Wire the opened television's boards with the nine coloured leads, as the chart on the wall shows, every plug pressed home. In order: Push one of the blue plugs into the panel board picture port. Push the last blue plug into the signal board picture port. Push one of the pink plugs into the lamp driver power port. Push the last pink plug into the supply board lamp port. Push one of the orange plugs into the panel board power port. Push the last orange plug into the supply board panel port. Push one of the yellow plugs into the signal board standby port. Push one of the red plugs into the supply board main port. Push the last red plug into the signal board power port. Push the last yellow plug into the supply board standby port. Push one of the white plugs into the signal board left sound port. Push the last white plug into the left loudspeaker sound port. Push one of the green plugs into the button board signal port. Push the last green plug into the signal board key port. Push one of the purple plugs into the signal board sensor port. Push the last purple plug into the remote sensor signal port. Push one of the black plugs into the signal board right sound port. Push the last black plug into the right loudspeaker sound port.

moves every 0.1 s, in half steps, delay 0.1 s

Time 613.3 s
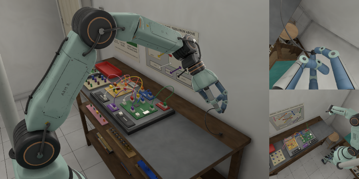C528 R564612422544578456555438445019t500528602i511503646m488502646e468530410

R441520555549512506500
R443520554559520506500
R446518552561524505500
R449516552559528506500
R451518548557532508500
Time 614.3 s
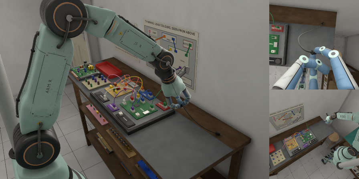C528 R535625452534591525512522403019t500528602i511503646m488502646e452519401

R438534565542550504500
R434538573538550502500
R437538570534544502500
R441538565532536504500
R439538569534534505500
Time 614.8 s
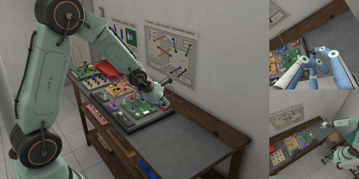C528 R519635469546580539471555421018t500528602i511503646m489502645e448518406

R433544578538536507500
R428552582535538507500
R432556579530538503500
R437558573523534501500
R445556564514528499500
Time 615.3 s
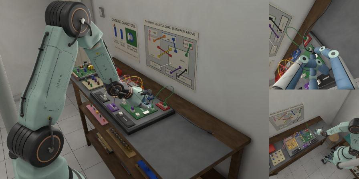C528 R501648490558569543446572456018t500528602i511503646m489502645e447526424

R459550549507516500500
R475544533500504500500
R487532517
R496516505498498501500t500500498
Rt500500497
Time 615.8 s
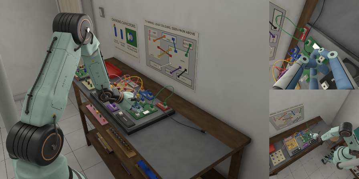C528 R493660500562568539442573464011t500528602i506502643m494501643e444537442

hold
hold
hold
Rt500500501
R500498503t500500502
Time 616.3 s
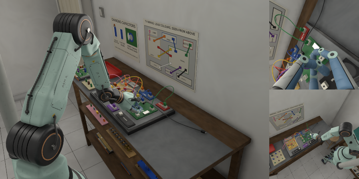C528 R493660500561568540442573464011t500528599i506502643m494501643e445537442

hold
Rt500500502
hold
Rt500500498
hold
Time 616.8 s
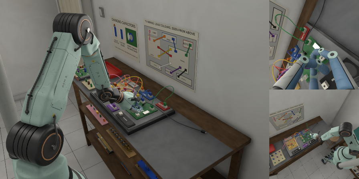C528 R493659501561568540442573464011t500528602i506502643m494501643e444537442

Ri496500500m504500500
Ri509507503m491508503
Rm491507503
Rt500500501m492506502
Ri506503501m494504501
Rt500500502m497502501
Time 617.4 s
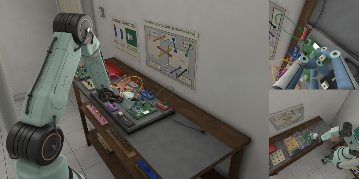C528 R493659501561568540442573464023t500528599i513508646m487507646e444537442

Rt500500502
Rt500500502
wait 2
R507482492499496498500
R512464486495490496500
R512462486480466490500
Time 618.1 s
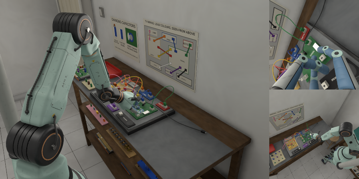C528 R494658500561568540443573463028t500528602i517509647m484509647e444536440

R512468489463440483500
R511472492455426479500
R511474495455424476500
R511476495453420473500
R510478497454420471500
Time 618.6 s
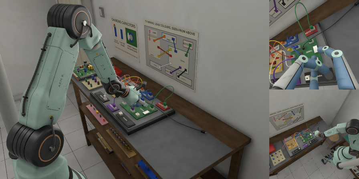C528 R497649497549573547488560421028t500528602i517509647m484509647e446528429

R512478499456420470500
R510480500458420469500
R511480505460416469500
R512482506464418471500
R509488506475438479500
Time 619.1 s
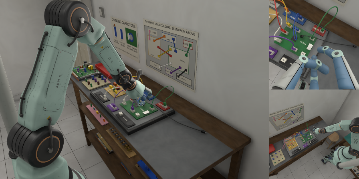C528 R499644497534581547564517425028t500528602i517509647m484509647e448525422

R505492506484456485500
R503494508489464488500
R505494506490466490500
R506494508490462490500
R505496511484444485500
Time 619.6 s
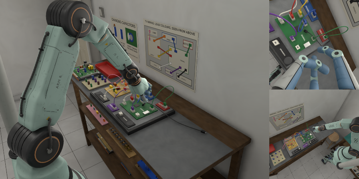C528 R501641499526585547592494460028t500528602i517509647m484509647e450525421

R507498517478422476500
R507500520477414472500
R504500519477412472500
R503502518477410472500
R503506518478410474500
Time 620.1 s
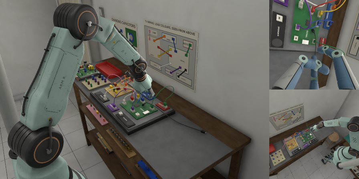C528 R502641503513589543590472532028t500528602i517509647m484509647e453528424

R503508518478410474500
R503508518476410473500
R502510516476410473500
R500512517475410476500
R500514517474410477500
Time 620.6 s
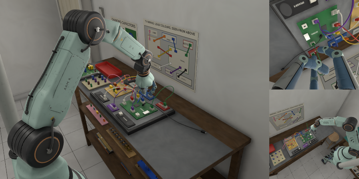C528 R502643507504596529525471592028t500528602i517509647m484509647e457535431

R501514519472410478500
R499516518471412481500
R498522521470412482500
R498538528476436488500
R499554536485462493500
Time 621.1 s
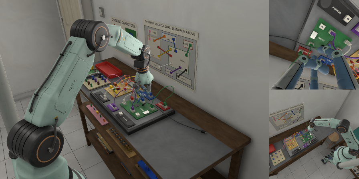C528 R502648512507600507441499581028t500528602i517509647m484509647e458545442

R498554531493482498500
R495544524497494500500
R495524514500498500500
hold
R500500500
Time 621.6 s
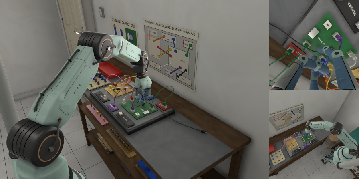C528 R501660519509600500427506568028t500528602i517509647m484509647e459557451

hold
R500502500
R496510505
R494522509
R493526510
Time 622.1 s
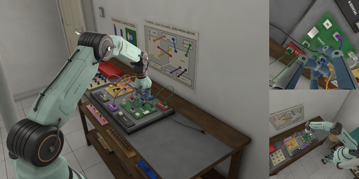C528 R501660519509600501427506568028t500528602i517509647m484509647e459557451

R493524510
R494520509
R495518506
R496514505
R498508504
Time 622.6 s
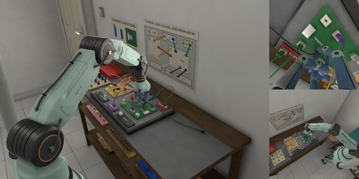C528 R499667522509600501427506568028t500528602i517509647m484509647e458562454

R498504501
hold
hold
Ri497498500m503498500
Ri490495497m510494497
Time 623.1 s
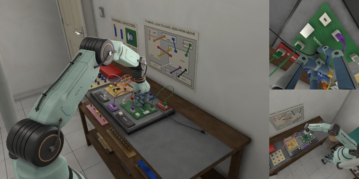C528 R499668522509600501427506568028t500528602i517509647m484509647e458563454

Ri490495497m511494496
Ri489494496m511494495
Ri489495496m512495495
Ri488497496m512497495
hold
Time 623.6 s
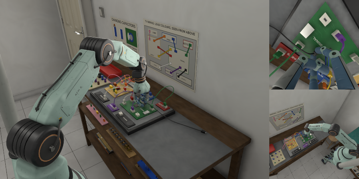C528 R499668522509600501427506568019t500528602i513504646m489503645e458563454

Rt500500498i488499495
hold
hold
R500498500t500499499
R498494501
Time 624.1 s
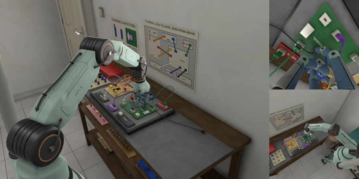C528 R499668522509600501427506568019t500528600i512504647m489502645e458562454

Rt500500501
hold
hold
Rt500500502i485494492m515495492
Rt500500501m515495491
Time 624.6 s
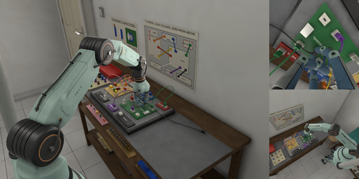C528 R499667522509600501427506568019t500528601i512504647m489502645e458562454

Rt500500499i485495492
Rt500499498i485497493m514499493
Rt500499498i485498493
hold
hold
hold
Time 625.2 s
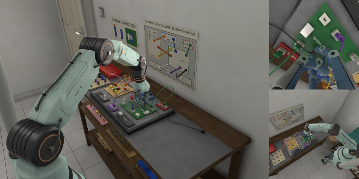C528 R499667522509600501427506568017t500527600i513502646m490499644e458562454

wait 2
R506480488500502500500
R512460472
R514448458497498492500
R513450453493490483500
R509460461489476471500
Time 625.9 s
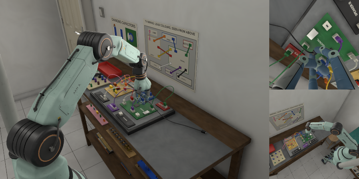C528 R501660516512599500427508568017t500527600i513502646m490499644e458555450

R503472470483462460500
R500480476481454457500
R498484477482452461500
R497484475483448463500
R497486472482446466500
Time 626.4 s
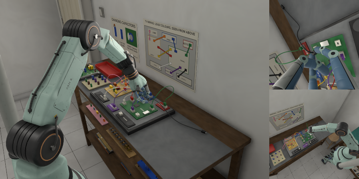C528 R503652508544590497417542537017t500527600i513502646m490499644e449543445

R494490472483444470500
R490494473483442473500
R482504479485440479500
R478516486484440485500
R478524496485444489500
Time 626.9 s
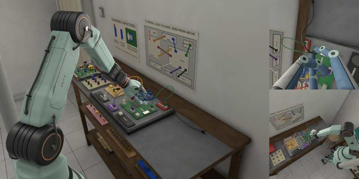C528 R501650501563576516426565483017t500527600i512502646m490499644e443535439

R478530504488450494500
R482536506492470499500
R489538505494488502500
R494522505
R498506501
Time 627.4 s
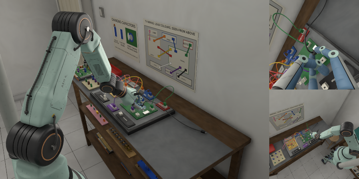C528 R496658502559575530441565452017t500527600i512502646m490499644e445537441

R500500500500500500500
hold
R498500501
R490502500500498497500
R482506499
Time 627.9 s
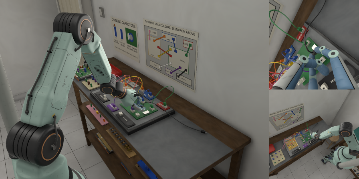C528 R495659502558576530441565452017t500527600i512502646m490499644e445537441

R477510499502498499500
R477510499502496496500
R479510498502496496500
R479512498
R486508498502498499500
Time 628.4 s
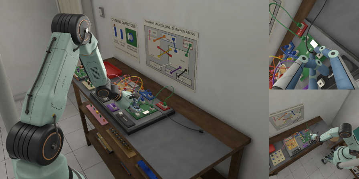C528 R490662502560573533444567451017t500527600i512502646m490499644e442538443

hold
hold
hold
hold
hold
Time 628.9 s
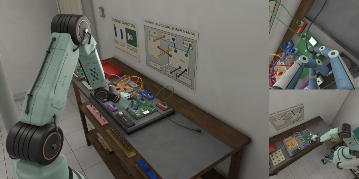C528 R488663501560573534445568451017t500527600i512502646m490499644e442538444

R498500501494502499500
R497502502489504498500
R498506504490504500500
R498508504
R500508503
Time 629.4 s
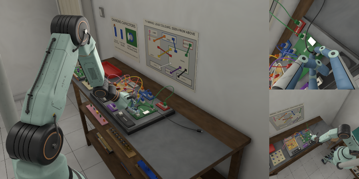C528 R488664502561574528444565448017t500527600i512502646m490499644e441539445

R501506502
R502506503
R500506503
R498506501
R498508501
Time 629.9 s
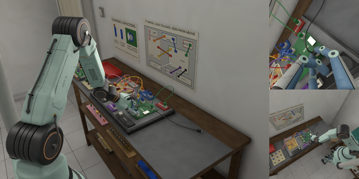C528 R488665502561574528444565449017t500527600i512502646m490499644e441541447

R500510500
R500508500
hold
hold
R503510500
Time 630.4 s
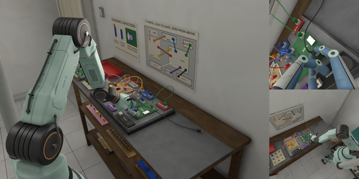C528 R487666502561574528444565449017t500527600i513500646m491497643e441542447

R503514500
R503516500
R503516500
hold
hold
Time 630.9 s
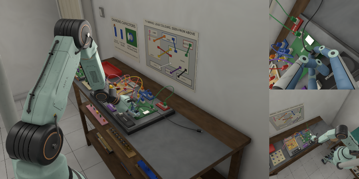C528 R488669502561574528444565449017t500527600i513500645m491495642e442543449

hold
R503506500i497501499m500503501
Ri506504500m494504500
Rt500501501
Ri506505500m494505500
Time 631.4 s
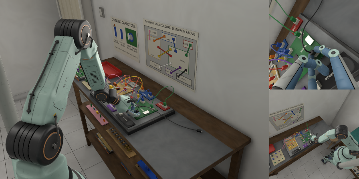C528 R488669502561574528444565449019t500527600i514499645m489496643e442543449

Rt500501502i507505500m494505500
Ri504502500m493506501
Rt500500499i502501501m491508503
Rt500499498i499500501m489510505
Ri498502501m496507504
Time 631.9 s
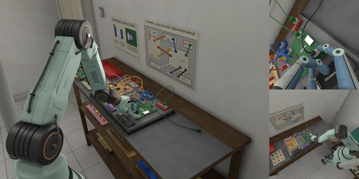C528 R488669502561574528444565449031t500528601i522505645m480503643e442544449

Ri497504501m502505503
Rm507505502
Rm512507501
R500500500t500501501m511507501
R500490497t500501502m508509502
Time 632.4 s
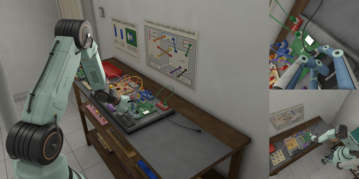C528 R488669503561574528444565449028t500527600i519509647m484508646e442544449

R502478496502500499500t500501502m504509501
R504472495508502501500t500500502m501507499
R505472494517506503500t500500501m496501498
R505472494521506505500m490495499
R503474498521506505500m494492498
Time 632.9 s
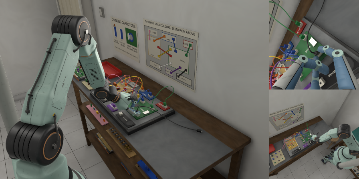C528 R488663502561573532442568454032t500528602i519509647m484517648e442540445

R502484499i500501500m500495499
Rm504498499
R501500502502500499500m504500500
hold
hold
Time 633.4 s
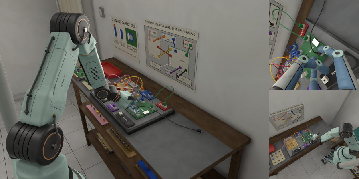C528 R489660502560570537440571463032t500528602i519510647m481510646e442537442

Ri493496500m507497501
Ri492496500
Ri492496500m508496500
Ri490495497m510495497
Ri491495497m509495497
hold
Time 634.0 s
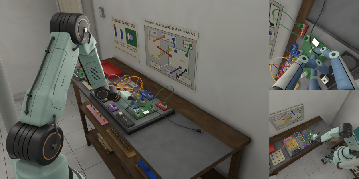C528 R489660502560570537440571463021t500528602i511506647m488507647e442537442

hold
Rm504498498
Rt500500498
Rt500499497
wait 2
R500506500
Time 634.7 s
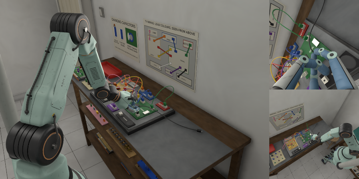C528 R489660502560570537440571463014t500528600i507504646m492504646e442537442

R500512500t500500501
R497518500t500501501i497499498
R496520501t500501502
R496520501t500501502
R497518500
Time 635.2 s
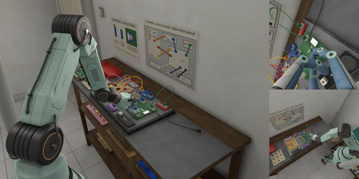C528 R489662502561570537440571463011t500528600i506500644m494500644e442539444

R498518497t500500498m504508501
R498518497t500499497i495509501m504511502
R498516497i495511502
Ri496511503m502512504
R500498497i497512504m501513504
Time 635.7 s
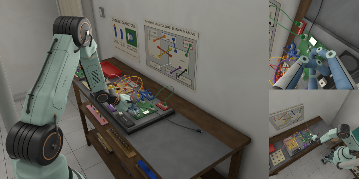C528 R488664502561570538441572463012t500528599i506496643m494496643e442541446

R504484499t500500501i498513504
R503486500i498513502m502513502
Rt500501502i498505499m504505499
R499502498t500501502i498499497m503499497
Ri498497497m503496497
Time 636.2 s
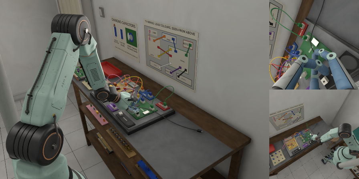C528 R489661502561570538440571463014t500528600i506506647m493506647e442538444

Rt500500499i504501500m496501500
Rt500499498i507503500m493504500
Ri507504500m493505500
Ri508504501m493505501
hold
